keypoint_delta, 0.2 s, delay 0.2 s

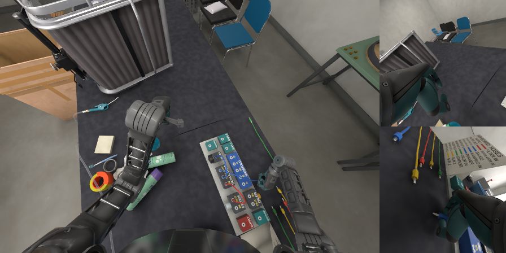R 441 884 -31, -31 95 4, -13 0 -99, 5, tips 17 32 107, 18 60 108, 6 43 74, -10 40 67. L -91 476 235, 0 100 0, 0 0 -100, 11, tips 18 -28 106, 18 -65 107, 6 -43 75, -10 -41 66. Base. Head 0 69. Camera 895, 0 93 36, 100 0 0

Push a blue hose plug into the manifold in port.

R499489500500501495501501505t502517490i504483490m500500495r500500495 L500500500500500496500500505t500501500i500500500m500500500r500500500 B500500500
